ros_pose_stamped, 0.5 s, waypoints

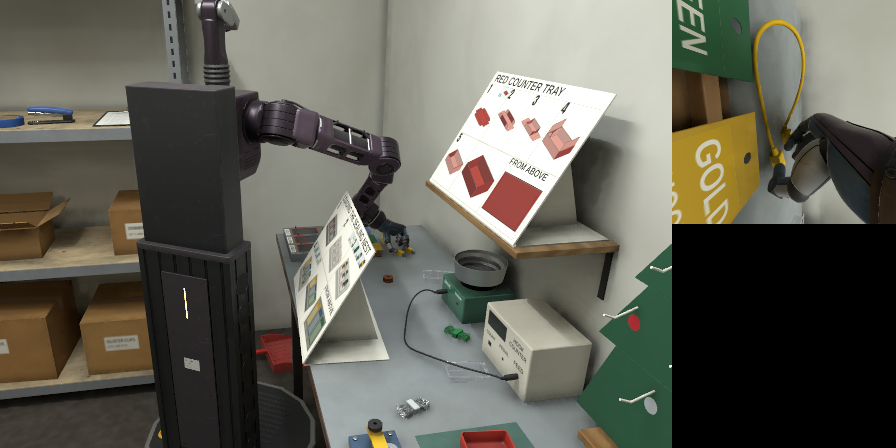R 412 -409 11, -38 -51 -77, 81 -58 -2, 10, tips 14 24 90, 14 57 91, 5 36 62, -8 34 55, -18 33 50. Base. Camera -1157 -751 705, 88 32 -35, 34 -94 1
pose: {position: {x: 0.4125, y: -0.4094, z: 0.0112}, orientation: {x: 0.836, y: 0.431, z: -0.305, w: 0.147}}
gripper: {position: 0.0102}
thumb: {thumb_x: 0.0141, thumb_y: 0.0236, thumb_z: 0.0904}
index: {index_x: 0.0143, index_y: 0.0566, index_z: 0.0907}
middle: {middle_x: 0.0055, middle_y: 0.0364, middle_z: 0.0623}
ring: {ring_x: -0.0079, ring_y: 0.0335, ring_z: 0.0549}
little: {little_x: -0.0180, little_y: 0.0327, little_z: 0.0498}
base: {forward: 0.0000, left: 0.0000, turn_left: 0.000}

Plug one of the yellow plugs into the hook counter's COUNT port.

pose: {position: {x: 0.4103, y: -0.4082, z: 0.0025}, orientation: {x: 0.831, y: 0.439, z: -0.314, w: 0.134}}
gripper: {position: 0.0049}
thumb: {thumb_x: 0.0146, thumb_y: 0.0273, thumb_z: 0.0904}
index: {index_x: 0.0143, index_y: 0.0531, index_z: 0.0917}
middle: {middle_x: 0.0055, middle_y: 0.0364, middle_z: 0.0624}
ring: {ring_x: -0.0079, ring_y: 0.0336, ring_z: 0.0550}
little: {little_x: -0.0179, little_y: 0.0327, little_z: 0.0504}
